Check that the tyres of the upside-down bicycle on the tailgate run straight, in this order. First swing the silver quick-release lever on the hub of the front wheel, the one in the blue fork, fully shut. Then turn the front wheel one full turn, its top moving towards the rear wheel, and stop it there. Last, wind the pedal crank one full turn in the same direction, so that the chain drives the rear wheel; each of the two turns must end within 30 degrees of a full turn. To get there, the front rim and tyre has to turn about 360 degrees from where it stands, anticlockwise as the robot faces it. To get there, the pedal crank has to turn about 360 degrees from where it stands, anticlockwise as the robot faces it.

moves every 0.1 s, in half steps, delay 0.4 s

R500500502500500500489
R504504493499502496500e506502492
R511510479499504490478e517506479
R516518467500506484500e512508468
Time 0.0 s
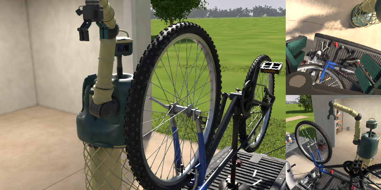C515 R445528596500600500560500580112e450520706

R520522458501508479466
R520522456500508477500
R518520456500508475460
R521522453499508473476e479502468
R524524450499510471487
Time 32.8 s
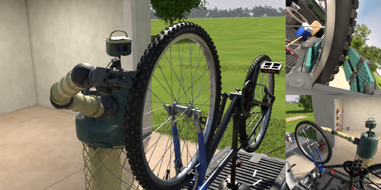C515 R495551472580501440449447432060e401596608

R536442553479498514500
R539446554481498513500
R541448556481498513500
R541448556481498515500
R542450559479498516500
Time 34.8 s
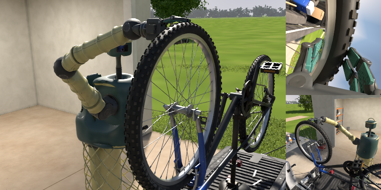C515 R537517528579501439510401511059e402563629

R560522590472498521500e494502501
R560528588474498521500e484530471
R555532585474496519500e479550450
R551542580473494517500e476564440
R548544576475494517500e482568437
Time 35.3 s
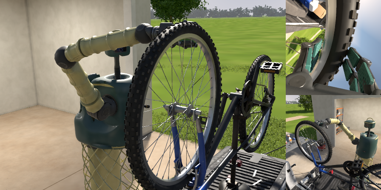C515 R549522545580500440526410534059e405550641

R547542573476494519500e484568436
R545550569476494519500
R544552567476496519500
R544558565474496521500
R540562560476496521500
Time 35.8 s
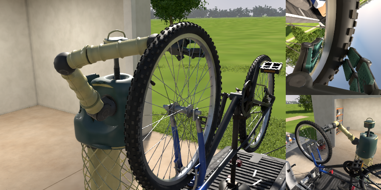C515 R561534560579500439542427554059e406556634

R537566557474498521500
R534574551474498521500e471564452
R529574548476496521500e470572446
R528570544476496521500
R525570541476498521500
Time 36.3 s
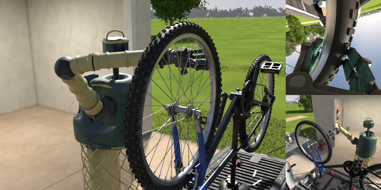C515 R569551571580499440552451570059e410560630

R524576537476498521500
R521582534474498521500
R518582529478498520500
R515570525480498520500
R513560519486498516500e451562463
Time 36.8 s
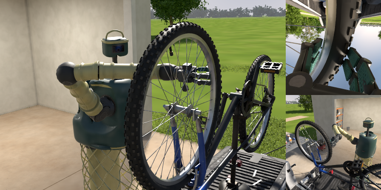C515 R574571578580499440559479578059e414565624

R511542518489498513500e446572458
R511530518492498510500
R508518516496498507500
hold
hold
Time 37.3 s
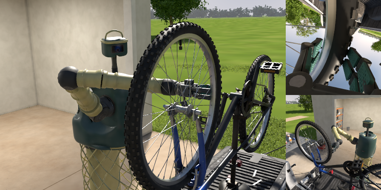C515 R575589580580498440560504580059e418570620

hold
R508504516501498504509
R508510515501498504515
R505508511
R500504498500500502496
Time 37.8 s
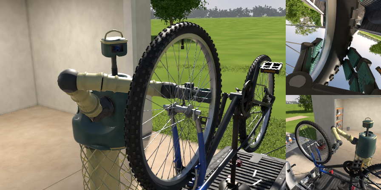C515 R575592580580499440560508579059e418572618

R497502497
R495504495500498500513
hold
hold
hold
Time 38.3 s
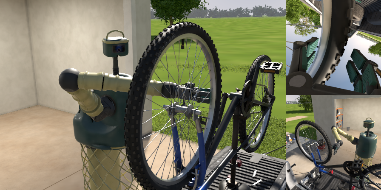C515 R576593581580500440560509580073e417573618

R488504485502500500511
R480506478
R471508476
R469506493
R475496525
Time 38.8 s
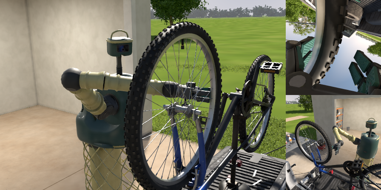C515 R578593584581500441559510580093e413577616

R476494543e464522495
R475496546e457538486
R477498533
R481500515
R484500500
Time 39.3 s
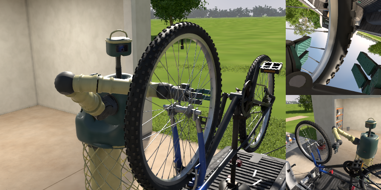C515 R569593582581500441559508580100e406580615

R487502489
hold
hold
R507496511498500500500
hold
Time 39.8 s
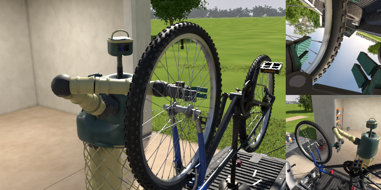C515 R565593588580500441559508580100e399585614

R501494504502500500500
R497488497505500497500
R497472495510500491500
R498448499517500487500
R496426499523500484500
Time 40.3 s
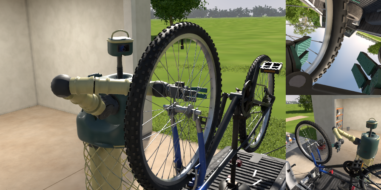C515 R565593589581500441559509580100e399585614

R490416492526500481500
R483414482528500479500
R479416474529500478500
R479418474529500478500
R475420475529500476500
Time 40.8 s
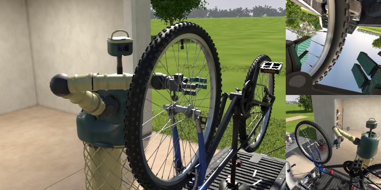C515 R564580587580500441559490580100e398584615

R472424472529500476500e487510499
R466430463529500478500e491524490
R464434456529500478500
R461438454529500478500
R462440456529500478500
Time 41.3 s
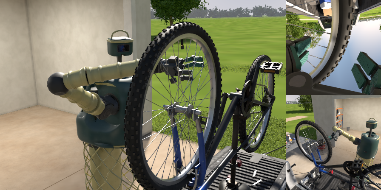C515 R558558580581500441553457573100e394582617

R460444457528502479500
R459450453528502479500
R459456444529500476500
R458464441529500476500
R456468441529500478500
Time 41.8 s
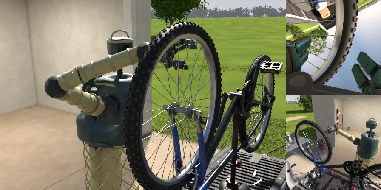C515 R548542568581501441542428556100e391586616

R455470445528500479500e492518492
R453474446528500479500
R454480442529502478500
R454482440529502478500
R454486440529500478500
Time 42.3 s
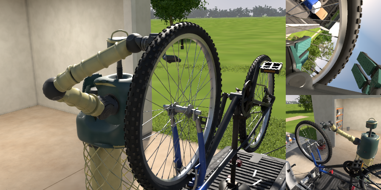C515 R536531552581500441525409533100e388588616

R454490440529500476500
R453496438529502476500
R453502438529502478500e498522492
R454506442528500479500
R454510442528500479500
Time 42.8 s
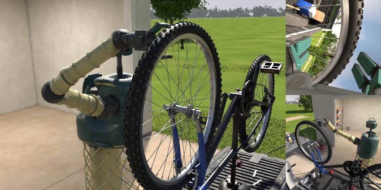C515 R523527536581501441505400506100e387592614

R452512442529500478500
R453516444529500478500
R457524443529502478500
R458530441529502478500
R460536442529500478500e497528488
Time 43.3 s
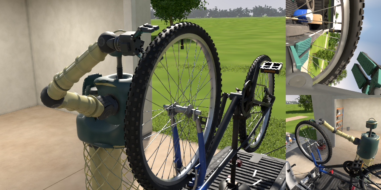C515 R511528518581500441485404478100e386597612

R463538445527500477500
R464544449529500478500
R465548453529500478500
R468550457529502478500
R469556458528502479500
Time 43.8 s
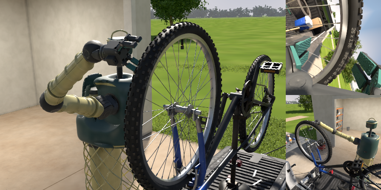C515 R499537502581501441466419453100e385602610

R472558464528500479500
R473562468529500478500
R479566472529500478500
R482568480528500479500
R488574485528500479500
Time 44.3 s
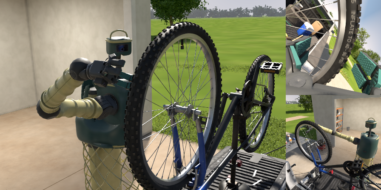C515 R489551487580500440451443434100e383609608

R493576489528500480500
R497576495528500480500
R498578500530500480500
R503582505530498480500
R506588509530500480500e494556493
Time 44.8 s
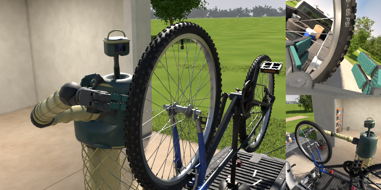C515 R481572477580500441442475422100e378617608

R511586512527500483500
R509580512524502488500
R507560513521504493500
R505544511516506498500
R504528509509506504500
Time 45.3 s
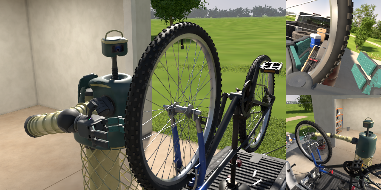C515 R480595473581499442442510419100e373626608

R502518510
R500510508502506510500
hold
hold
hold
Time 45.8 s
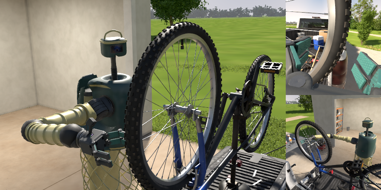C515 R480607473581498442444526421100e370631609

R501512506504506509500
Re515496492
R500508508502504508500e513486495
R499492513501504504500e514486497
R500486515501502504500e514490497
R504482516501502504500e517490494
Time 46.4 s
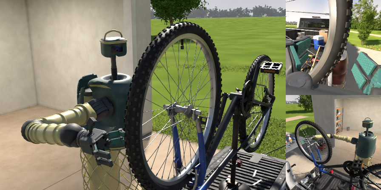C515 R481607474581499442444526421100e370631609

R506482515500502502500e516492492
Re518500491
R504482516e520502489
R505492513e524508488
R509494510e525510483
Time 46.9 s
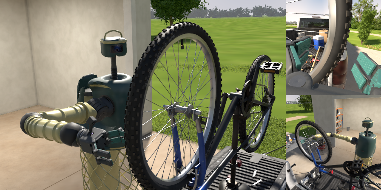C515 R481605474581499442444526421100e369621611

R510506508502500501500e526512481
Re527512483
Re530512482
R506500507e530512482
R507500504e532510479
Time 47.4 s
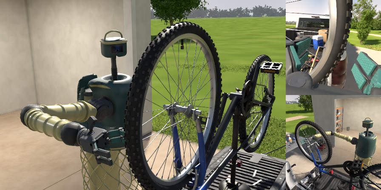C515 R481606474581499441443525422100e369613613

Re532508479
Re534506481
R505502505e536504480
Re538502480
R505500503e543500481
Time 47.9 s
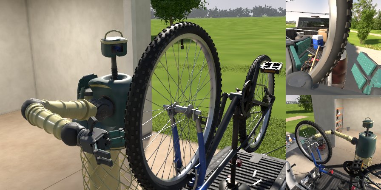C515 R481606474581500441443526422100e371606615

R505502503e545498480
Re546494480
R504502501e550492479
R502504501502502500500e555492480
Re559490481
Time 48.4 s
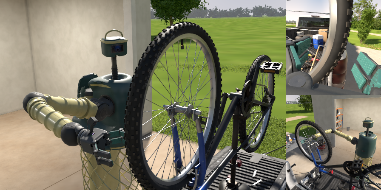C515 R481607474581500441443526422100e373599617

Re565486479
Re571484478
Re577486476
Re582490475
Re586494472
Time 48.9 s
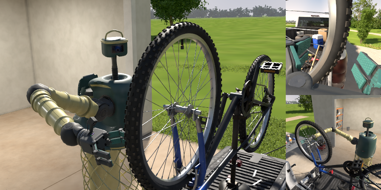C515 R481607474581500441443526422100e378589619

Re581504469
hold
R504502499
hold
R497506497
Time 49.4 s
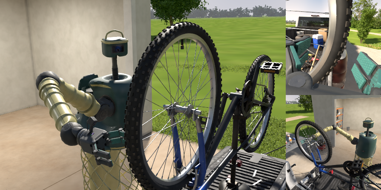C515 R481607474581500441443526422100e391574623

hold
hold
R495506495
R495506495
hold
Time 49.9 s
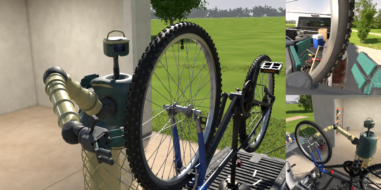C515 R482606475581501441443526422100e396572623

hold
hold
R498502499
hold
R498502500498500500500
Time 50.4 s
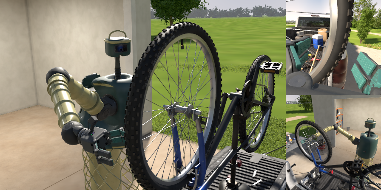C515 R481606474581501441443526422100e396574621

R500502502
R502500501
R508500498
R516500496
R521500493
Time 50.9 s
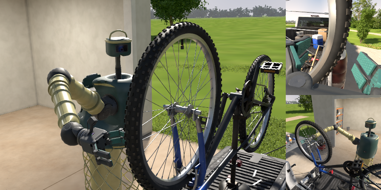C515 R481607474580500441443526422100e397576621

R524496490500500500503
R526496489
R527498491500500500491
R525500492
R523498492500500500489
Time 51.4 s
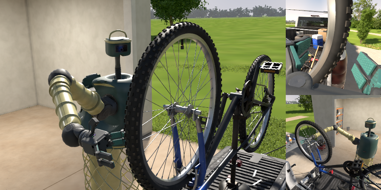C515 R483607471581500441443526422100e399576619

R519498493
R514500498500502500496
R511498501
R507496502498500499500
hold
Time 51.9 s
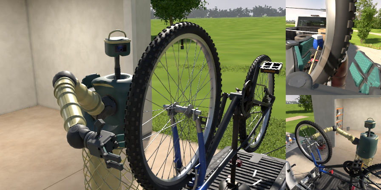C515 R489607467581501441443526422092e407578617

hold
R501502504500500500486
hold
hold
R501502504500500500482
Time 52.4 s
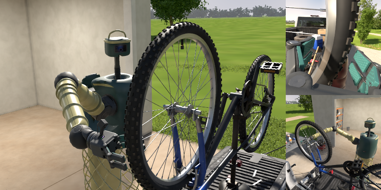C515 R491606466581500441443526422088e409579616

hold
hold
R504496507
hold
hold
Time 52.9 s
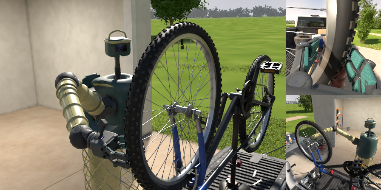C515 R490607465580501441442526422062e409579615

R506498507
hold
hold
hold
hold
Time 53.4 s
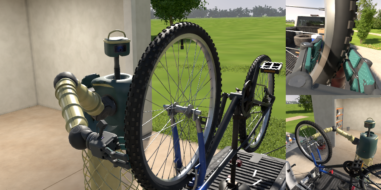C515 R490607465581501441443525422061e408578616

hold
R506494507500500498500e522534474
R505488505498500500500
R505478503495500503500
R504472501493500504500
